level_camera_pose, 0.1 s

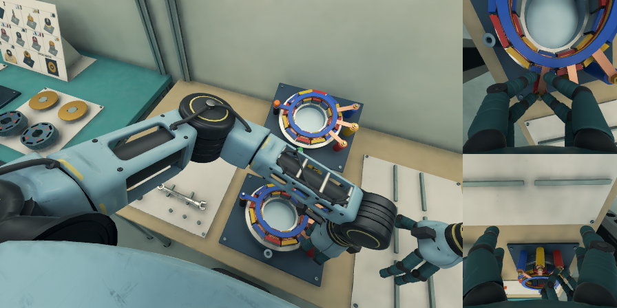R 379 544 97, -24 97 10, -38 0 -92, 112, tips 19 -66 132, 19 66 131, -19 66 131, -19 -66 131. L 201 564 114, -7 100 5, 65 0 76, 8, tips 19 12 131, 19 -12 131, -19 -12 131, -19 12 131. Base. Camera 1531, 0 83 55, 100 0 0
R595636274476597510462500408112t500500500i500500500m500500500r500500500 L550641278493600505565500576008t500500500i500500500m500500500r500500500 B500500500

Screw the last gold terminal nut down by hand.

Rr500499500 L551641279494600507580501560008m500504499r500495498
